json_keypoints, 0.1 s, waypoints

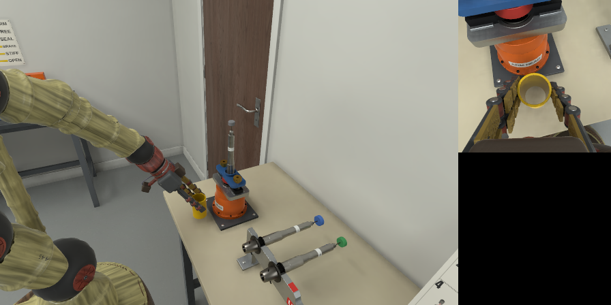R 423 125 904, 55 -18 -82, -31 -95 0, 47. Camera 130 -501 1506, 47 72 -51, 84 -54 2
{"arm": {"points": [356.9, 146.1, 1002.2, 432.9, 157.0, 904.0, 412.3, 93.0, 904.0]}}

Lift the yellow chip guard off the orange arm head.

{"arm": {"points": [356.2, 146.7, 982.3, 430.4, 152.6, 884.1, 413.3, 99.3, 883.9]}}
